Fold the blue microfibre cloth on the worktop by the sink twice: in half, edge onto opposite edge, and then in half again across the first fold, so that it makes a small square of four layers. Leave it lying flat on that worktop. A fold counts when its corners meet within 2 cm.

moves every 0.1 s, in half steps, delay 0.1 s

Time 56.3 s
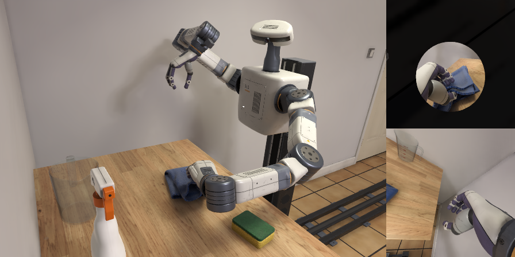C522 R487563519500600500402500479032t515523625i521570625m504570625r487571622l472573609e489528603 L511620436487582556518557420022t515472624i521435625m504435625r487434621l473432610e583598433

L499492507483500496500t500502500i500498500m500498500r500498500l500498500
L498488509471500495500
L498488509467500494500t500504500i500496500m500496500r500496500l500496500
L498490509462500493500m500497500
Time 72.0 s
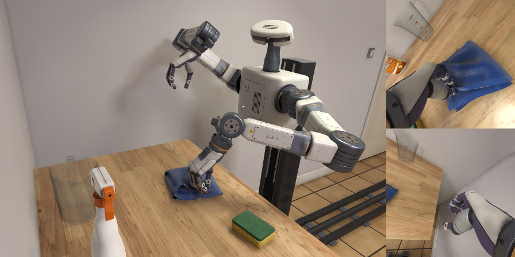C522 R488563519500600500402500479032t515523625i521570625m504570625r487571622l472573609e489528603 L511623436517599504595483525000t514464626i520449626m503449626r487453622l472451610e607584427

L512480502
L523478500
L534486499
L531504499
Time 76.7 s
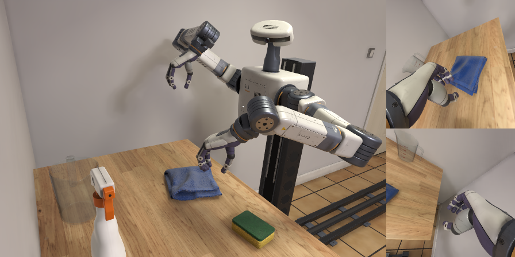C522 R488563519500600500402500479032t515523625i521570625m504570625r487571622l472573609e489528603 L519600427496600504587506450033t515477624i521430625m504429626r488429621l472427610e616579427

L500504500505538504500
L500506500505538504500
L499508502505538504500t500501500i500499500m500499500r500499500l500499500
L499510502505538504500
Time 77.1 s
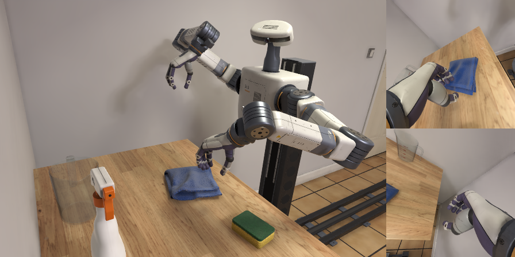C522 R487563519500600500402500479032t515523625i521570625m504570625r487571622l472573609e489528603 L519601428494600508571510430034t515478624i521429625m504429626r488428621l472426610e610581427

L499512502505538504500
L499514502505538504500
L499518502505538504500t500501500i500499500m500499500r500499500l500499500e460502501
L499524502503538503500
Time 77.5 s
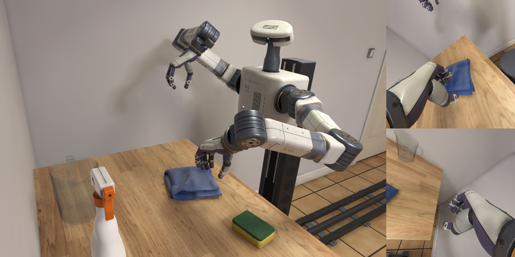C522 R487563519500600500402500479032t515523625i521570625m504570625r487571622l472573609e489528603 L519605428494599513548514413036t515479624i521427626m504428626r488427621l472425610e602583427

L497534503503538503500
L497550507505538504500
L497562507503532503500
L498568506502520501500
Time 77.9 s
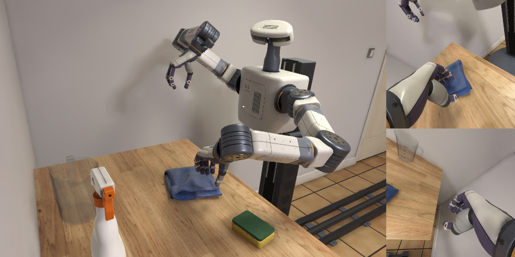C522 R487563519500600500402500479032t515523625i521570625m504570625r487571622l472573609e489528603 L518613429495598517528517406037t515479624i521427626m504427626r488426621l472425610e596586428

L499562504
L499546504
L500530503
L500520503
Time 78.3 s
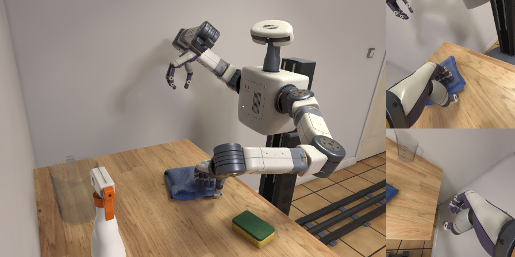C522 R488563519500600500402500479032t515523625i521570625m504570625r487571622l472573609e489528603 L518623430496598517524517405037t515479624i521427626m504427626r488426621l472425610e595590429

L499514502
hold
Lm500499500
Li499499500
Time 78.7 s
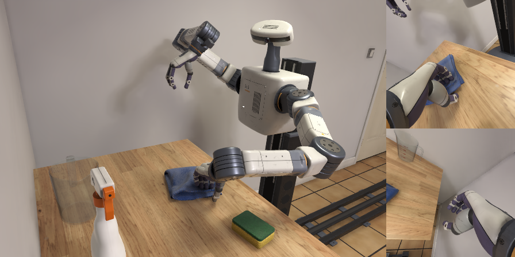C522 R488563519500600500402500479032t515523625i521570625m504570625r487571622l472573609e489528603 L518624430496598517524518405037t515479624i521427625m504427625r488427621l472425610e595590429

hold
Lt500495500i500505500m500504500r500505500l500504500
L500502503i500505500
L499502507t500495500i500505500m500505500r500505500l500504500
L499502507t500496500i500506500m500505500r500505500l500505500
L498502506t500496500i500505500m500504500r500505500l500505500
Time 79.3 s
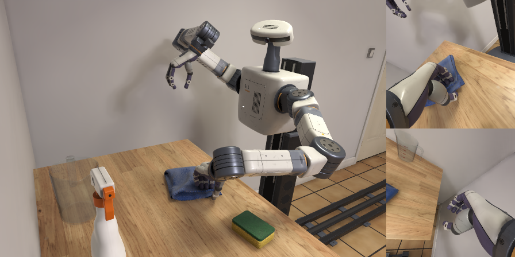C522 R487563519500600500402500479032t515523625i521570625m504570625r487571622l472573609e489528603 L518624431496598517524518405026t515474624i521433625m504433625r488432621l472430610e596590429

L498502506497500500500t500496500i500505500m500504500r500505500l501506500
L499500507496500499500t500496500i500506500m500504500r500505500l501506500
L499500507491500498500t500496500i500506500m500504501r500505500l500506500
L498500509488500496500t500496500i500506500m500504501r500505500l500506500
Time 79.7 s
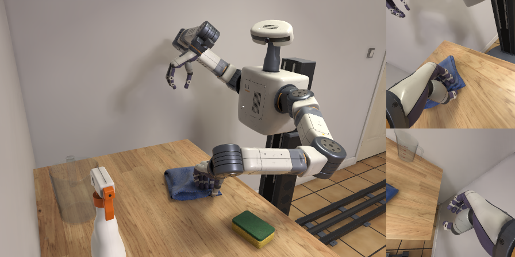C522 R487563519500600500402500479032t515523625i521570625m504570625r487571622l472573609e489528603 L517623433496599513524514404015t515468624i521439626m504438625r488439622l472438610e596590428

L498500509485500496500t500496500i500507499m500504500r500505500l500506500
L498500509484500495500t500495500i500507499m500505500r500505500l500506499
L498500509483500496500t500495500i500506500m500505500r500505500l500506499
L498500506485500496500t500494500i500506500m500505500r500505500l500506500e504486498
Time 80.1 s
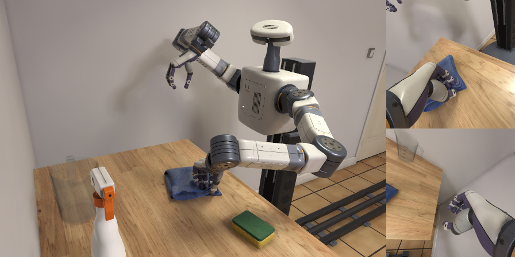C522 R487563519500600500402500479032t515523625i521570625m504570625r487571622l472573609e489528603 L517623434499600504524505403007t515466625i521445626m504443625r488444622l472445609e596589428

L499502504490498497500t500493499i500507499m500505500r500506500l500505500
Lt500496499i500507498m500505500r500506500l500505500
Lm500506500r500506500
L501504498500500500500i500503499m500506499
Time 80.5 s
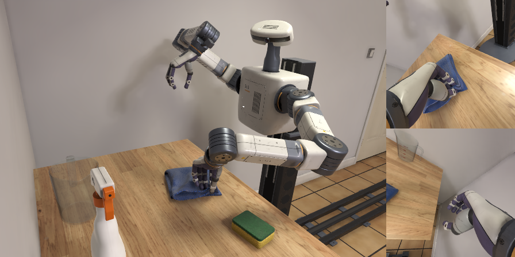C522 R487563519500600500402500479032t515523625i521570625m504570625r487571622l472573609e489528603 L517623435500600500525500403005t515468626i522448626m504448626r487451622l472451609e596587428

Lt500491498i499503499m500502499
Lt501484496i499507498m500503498r500501499
L500498497t502477493i499510496m501504497
L500488497t502476492i499512496m501506497
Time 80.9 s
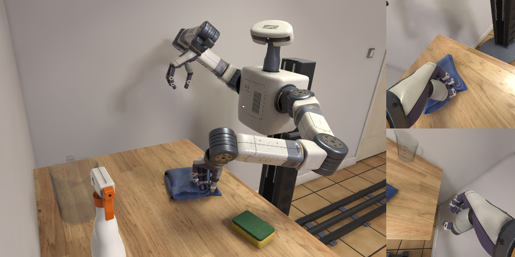C522 R488563519500600500402500479032t515523625i521570625m504570625r487571622l472573609e489528603 L517623435500600500525500403003t515466626i521449626m504448626r487453622l472452609e596587428

L500480500
L502476504t502477492
L502478507
hold
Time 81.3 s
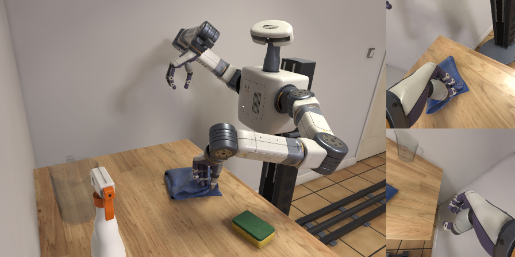C522 R487563519500600500402500479032t515523625i521570625m504570625r487571622l472573609e489528603 L517618436500600500525500403001t515465626i522448626m504448626r487453621l472452609e596586428

hold
hold
L498500509
L499500517
L503508515
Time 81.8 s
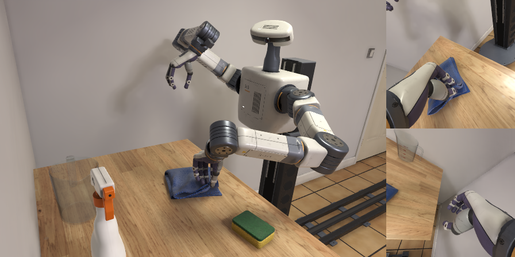C522 R487563519500600500402500479032t515523625i521570625m504570625r487571622l472573609e489528603 L517618437500600500525500403001t515465626i522448626m504448626r487453621l472452609e596586428

L506518505
L505524497
L503522493
L502514494
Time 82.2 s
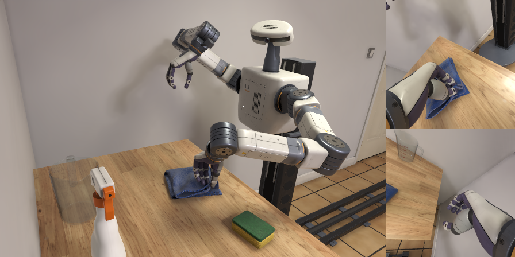C522 R488563519500600500402500479032t515523625i521570625m504570625r487571622l472573609e489528603 L518621438500600500525500403001t515465626i522448626m504448626r487453621l472452609e598587428

hold
L500502500
hold
hold
L499502494504500501500t501480493i498509496m500504498r500498501l500498500
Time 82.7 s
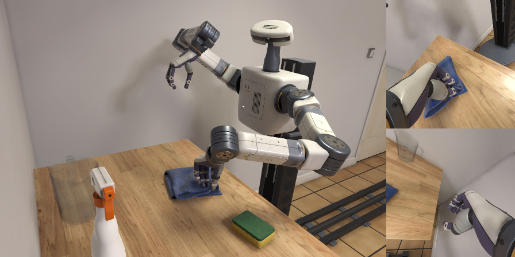C522 R488563519500600500402500479032t515523625i521570625m504570625r487571622l472573609e489528603 L518622437500600500525500403001t515465626i522448626m504448626r487453621l472452609e598588428

L500502490509500502500t500493496i499498499m500495499r500491501l498490501
L501502486509500502500t500507499i499486501m500484500r499482501l499480501
L503504487509500502500t500513499i499483500m500487499r500480500l501479500
L500504490510500503500t500515500i499483499m500485500
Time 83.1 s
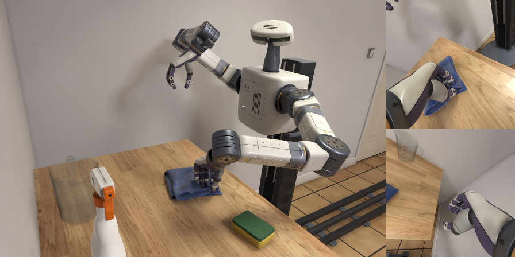C522 R488563519500600500402500479032t515523625i521570625m504570625r487571622l472573609e489528603 L518622435498600505525505403017t515469624i521437626m504436625r487437622l471434610e598588428

L502504491512500502500t500508500i499488498m500489500r501492499
L502502491510500503500i500492498m500491500l500498500
L502502491509500502500i500495499l500499500
L502504491509500502500i500498499
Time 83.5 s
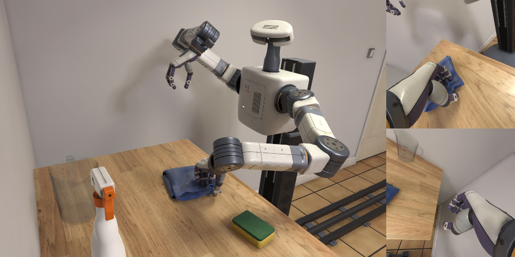C522 R487563519500600500402500479032t515523625i521570625m504570625r487571622l472573609e489528603 L519623434497599512525513404037t515477624i521425624m504425625r488429621l472428609e598589428

L502504491509500502500i500503501
L501504493509500502500i500505501m500503500
L501500493507500501500m500505500
L499490489i500504501m500505501
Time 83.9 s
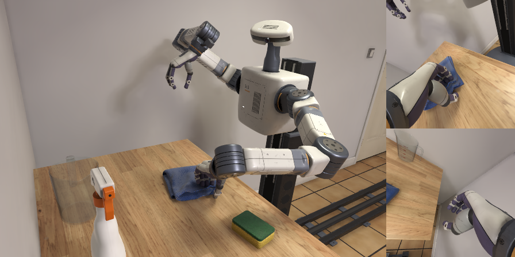C522 R487563519500600500402500479032t515523625i521570625m504570625r487571622l472573609e489528603 L519623433495598518524519405035t515477624i521428625m504427625r488429621l472427609e597590428

L498476480500500500500m500504501
L492456475496500499500
L484442475491500498500m500501500
L469438478490496497500i500499499m500499499
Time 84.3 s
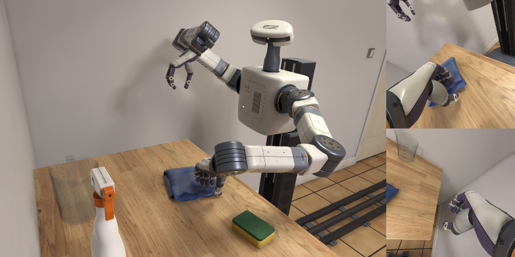C522 R488563519500600500402500479032t515523625i521570625m504570625r487571622l472573609e489528603 L517616428496599516524517405032t515477624i521430626m504431626r488429621l472427609e593587428

L460448483490492497500e454468506
L459464487491490498500i500499500m500499500e461474507
L468480492494492498500e474480507
L483492496497494500500
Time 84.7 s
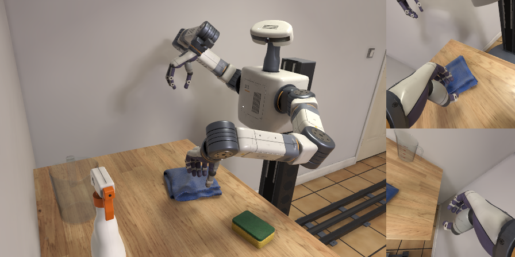C522 R487563519500600500402500479032t515523625i521570625m504570625r487571622l472573609e489528603 L510608425497599510530511405033t515477624i521429626m504430625r488429621l472427609e585582430

L493496499
hold
hold
hold
L493504499504502501500t500501500i500499500m500499500r500499500l500499500
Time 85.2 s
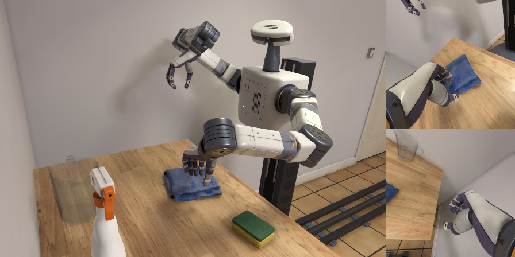C522 R488563519500600500402500479032t515523625i521570625m504570625r487571622l472573609e489528603 L509608425496599510531511406033t515477624i521429626m504430625r488429621l472427609e585582430

L487510497513504503500t500503500i500497500m500497500r500497500l500497500
L475522496522508505500
L468534495525510507500i500497500m500497500r500497500l500497500
L466552501523508506500
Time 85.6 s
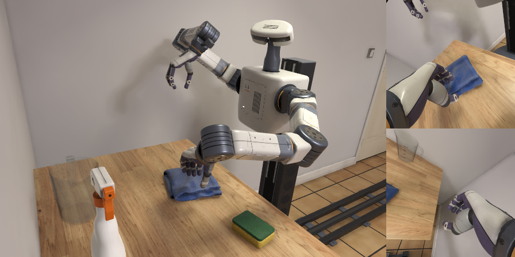C522 R488563519500600500402500479032t515523625i521570625m504570625r487571622l472573609e489528603 L506610425495598520527521406038t515480624i521427626m504427625r488426621l472425609e577583432

L471560505516506505500t500501500
L481554505
L489538504
L495526503500500500500
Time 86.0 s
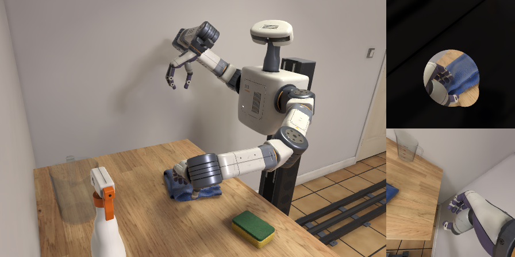C522 R487563519500600500402500479032t515523625i521570625m504570625r487571622l472573609e489528603 L501621426492595530523531408040t515481624i521425626m504426625r488425621l472423609e570587436

L497520503
L499512502
hold
hold
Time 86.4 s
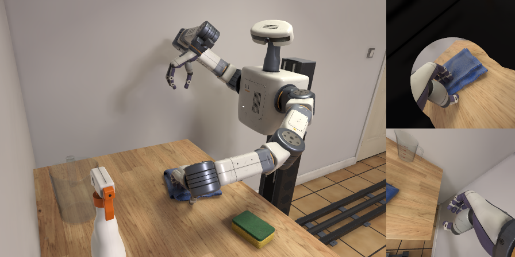C522 R487563519500600500402500479032t515523625i521570625m504570625r487571622l472573609e489528603 L501623426492595530523531408040t515480624i521425626m504426625r488425621l472423609e569588436

L499502504t500495500i500506500m500505500r500505500l500504500
L498502506
L498502509i500506500m500505500l500504500
L498502506t500496500i500506500m500505500r500505500l500505500
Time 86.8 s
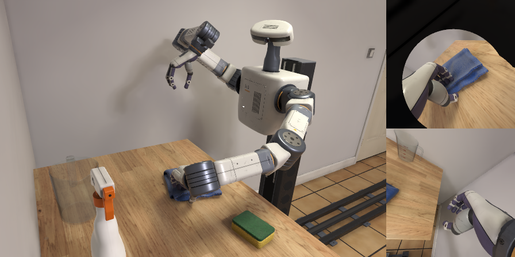C522 R487563519500600500402500479032t515523625i521570625m504570625r487571622l472573609e489528603 L500624427493595530523531408030t515476624i521431626m504431625r488430621l472428609e570589436

L498500506t500496500i500507500m500505500l500505500
L498498506i500507500m500505500r500504500l500505500
L499498507498500499500t500496500i500507499m500505500r500505500l500506500
L499496507496500499500t500496500i500508499m500505500l500506500
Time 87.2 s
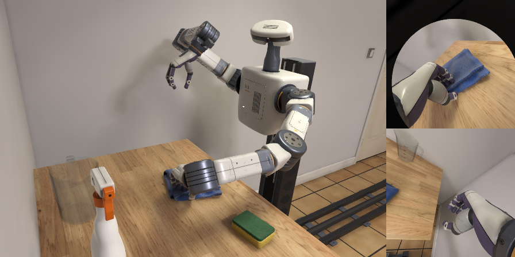C522 R487563519500600500402500479032t515523625i521570625m504570625r487571622l472573609e489528603 L500623429493595530523530408020t515472624i521438626m504436625r488435621l472434609e571589436

L498496506493500499500t500496500i500507499m500505500r500504500l500506500
L498494509491500498500t500496500i500506500m500505500r500505500l501506500
L498496509491500498500t500496500i500505500m500505500l501506500
L498494509491500498500t500495500i500506500m500505500r500505500l500506500
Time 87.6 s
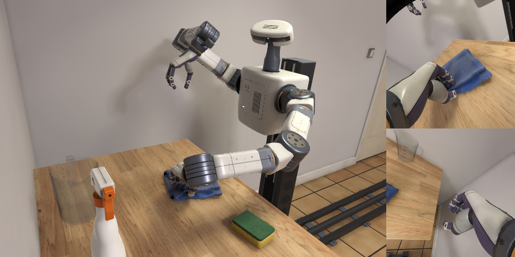C522 R487563519500600500402500479032t515523625i521570625m504570625r487571622l472573609e489528603 L500622430494597524523525406009t515468624i521445626m504443625r488441621l473441610e573589435

L498496506491500498500t500495500i500506500m500505500r500505500l500506500
L498496506494500498500t500494500i500507499m500506500r500505500l500506500
Lt500494500i500507498m500506500r500505500l500506500
Lt500492499m500506499r500505500
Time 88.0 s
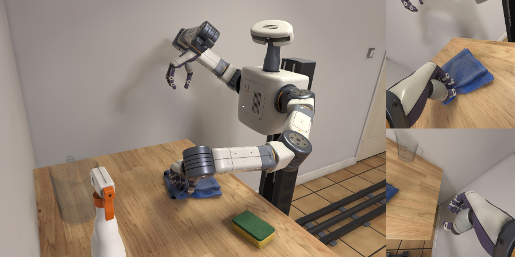C522 R487563519500600500402500479032t515523625i521570625m504570625r487571622l472573609e489528603 L499622431495598520524521405002t515466626i521449626m504448626r488447622l472449610e574589435

Lm500503498r500507500
Lt501484495i499509496m500504497r500505500
Lt502478492i498512495m501506497
Lt502477491i498513494
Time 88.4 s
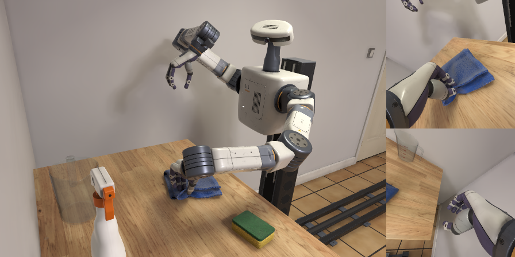C522 R487563519500600500402500479032t515523625i521570625m504570625r487571622l472573609e489528603 L499622431495598521524521405000t515464626i522449626m504450625r488453622l472451610e574589435

Lt502478492
Lm500506497
L499492502
L499482504
L498474509e504484495
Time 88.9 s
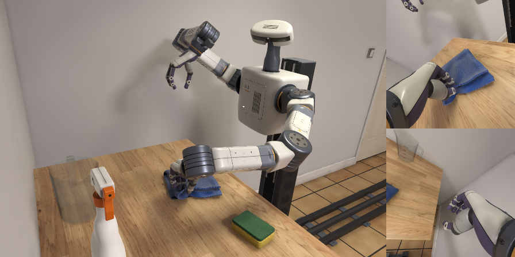C522 R487563519500600500402500479032t515523625i521570625m504570625r487571622l472573609e489528603 L499620431495598521524521405000t515463625i521448626m504450626r488453622l472451610e574588434

L497476513
L493490515
L493506515
L495520509
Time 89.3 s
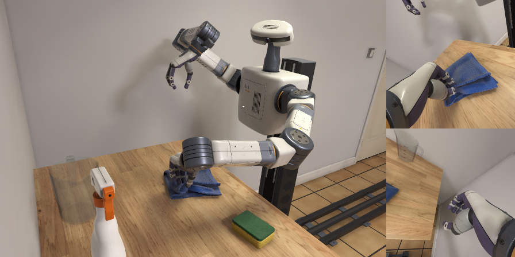C522 R488563519500600500402500479032t515523625i521570625m504570625r487571622l472573609e489528603 L498618434495598520524521405000t515463625i521448626m504450626r488453622l472451610e574587434

L499522502
L501516496
hold
hold
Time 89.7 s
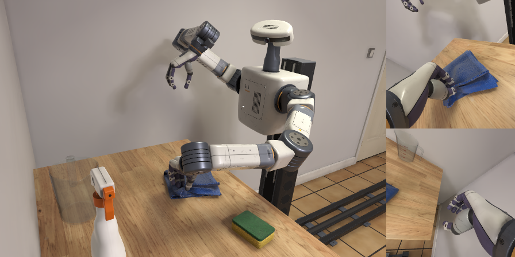C522 R488563519500600500402500479032t515523625i521570625m504570625r487571622l472573609e489528603 L498621434495598521524521405000t515463625i521448626m504450626r488453622l472451610e574588434

hold
L499506494t502480493i499513496m501504498r500499500l500499500
L502508488t501491496i500502499m500496499r499491501l499495500
L503506487497500500500t500506499i499488501m500484501r499484501l499484501
L502506491496500499500t499514499i499482500m500480500r500481500l500476500
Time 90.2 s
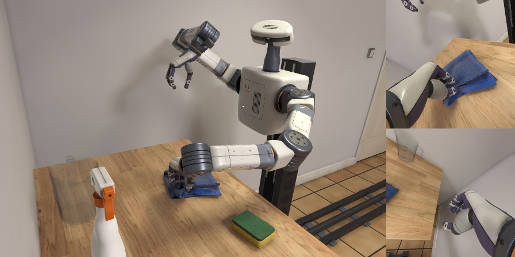C522 R488563519500600500402500479032t515523625i521570625m504570625r487571622l472573609e489528603 L498621432495598521524521405000t515463625i522448626m504448625r487448622l472448610e574588434

L502506494494500498500t500516500i499481500m500482500r501487499l501483499
L502504494494500498500t500511500i499485498m500491499r501491499
L501502493t500503500i499494499m500498500r500495500l501498499
L501500493496500499500i500500499
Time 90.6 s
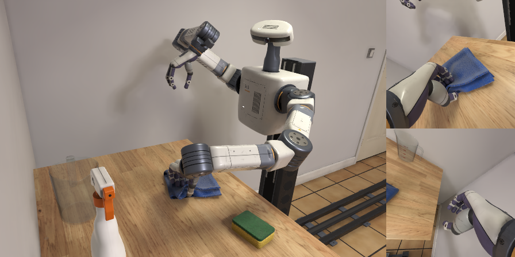C522 R487563519500600500402500479032t515523625i521570625m504570625r487571622l472573609e489528603 L499622431496598517524517404035t515477624i521427625m504428625r488431621l472428609e574588434

L501502493496500499500i501503500l500499500
L502500494493500499500m500501500
L502502494i500502501
L502498494496500499500
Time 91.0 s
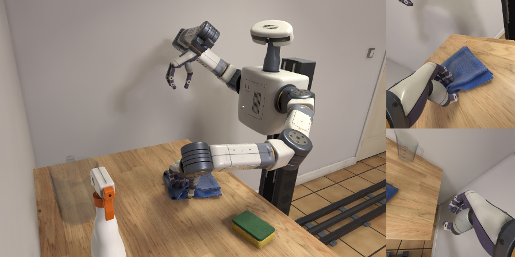C522 R487563519500600500402500479032t515523625i521570625m504570625r487571622l472573609e489528603 L499622430497599513524514404033t515477624i521429625m504429625r487429622l472427609e574587434

L506486487
L511466480498498499500m500501500
L524444476496490499500
L536428480494480498500
